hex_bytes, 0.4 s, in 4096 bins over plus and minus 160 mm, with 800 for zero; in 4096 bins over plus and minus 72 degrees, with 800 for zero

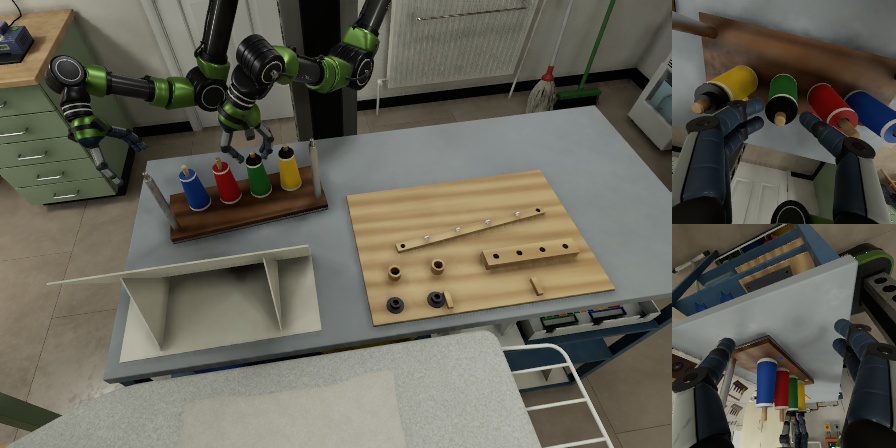R -569 718 757, 41 91 -6, 12 0 99, 110, tips 0 -65 146, 12 62 147, -12 63 147. L -229 659 711, 1 100 -1, -94 1 -35, 39, tips 0 26 146, 12 -29 146, -12 -30 147. Base. Camera 813, -3 80 60, 100 4 0

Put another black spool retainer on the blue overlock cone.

8008008008008008002018008008008008008008008008008207896B5800800800BAE8007DB7F48008338018008307F3800800800
